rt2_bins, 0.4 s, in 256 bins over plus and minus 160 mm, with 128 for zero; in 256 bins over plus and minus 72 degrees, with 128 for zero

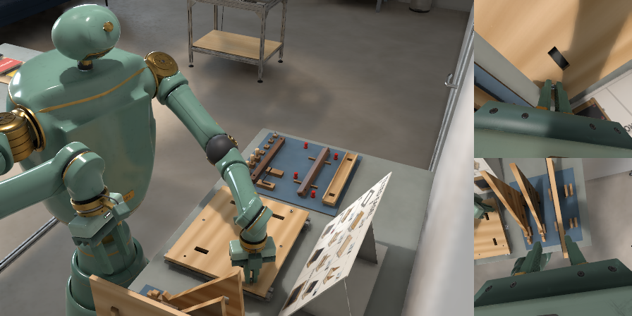R 472 -279 315, 26 5 -97, 27 -96 2, 45. L 569 52 48, 1 0 -100, 66 75 0, 9. Base. Camera 1084 -680 1037, -51 65 -56, 78 63 2

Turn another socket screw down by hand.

0 128 128 128 128 128 128 151 128 128 127 128 128 128 219 128 128 128
